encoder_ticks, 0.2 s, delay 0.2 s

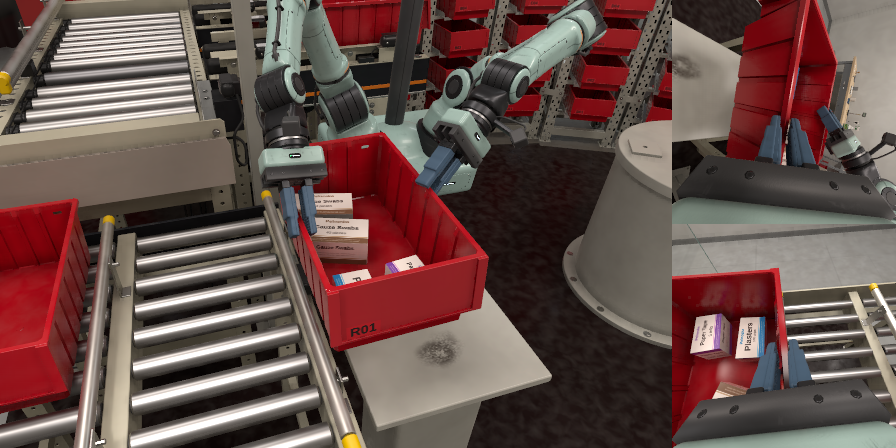R joints -3 -1 -25 102 12 21 134, 442 -400 335, 73 -4 -69, 4 -99 11, 16. L joints 5 34 56 98 132 -25 76, 402 -171 350, 35 -73 -58, 2 -62 79, 13. Torso joints 280. Camera 1016 -524 787, -76 23 -60, 29 96 0
2010,2040,1767,3209,2185,2284,3572,16,2101,2432,2690,3159,3548,1762,2907,13,280

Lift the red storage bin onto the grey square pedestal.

1948,2074,1817,3246,1803,2205,4003,0,2266,2446,2789,3176,3597,1746,2778,0,280
